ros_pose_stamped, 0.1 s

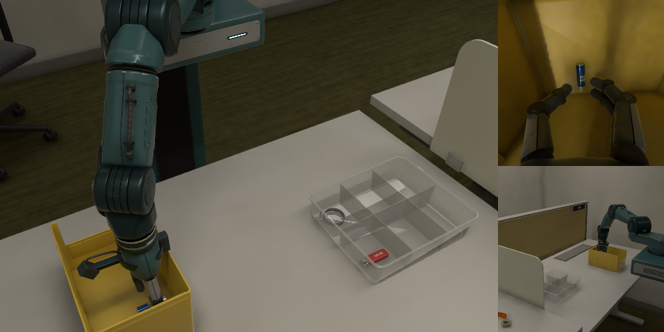R 526 -262 48, 0 0 -100, -100 1 0, 24, tips 0 -20 123, 10 19 123, -10 19 123. Camera 1018 -356 707, -67 38 -64, 50 87 -1
pose: {position: {x: 0.5261, y: -0.2619, z: 0.0475}, orientation: {x: -0.702, y: 0.712, z: 0.000, w: 0.001}}
gripper: {position: 0.0245}
thumb: {thumb_x: 0.0000, thumb_y: -0.0197, thumb_z: 0.1228}
index: {index_x: 0.0097, index_y: 0.0191, index_z: 0.1231}
middle: {middle_x: -0.0097, middle_y: 0.0192, middle_z: 0.1234}

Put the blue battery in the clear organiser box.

pose: {position: {x: 0.5263, y: -0.2617, z: 0.0277}, orientation: {x: -0.702, y: 0.712, z: -0.001, w: 0.001}}
gripper: {position: 0.0246}
thumb: {thumb_x: 0.0000, thumb_y: -0.0198, thumb_z: 0.1227}
index: {index_x: 0.0097, index_y: 0.0189, index_z: 0.1238}
middle: {middle_x: -0.0097, middle_y: 0.0197, middle_z: 0.1233}
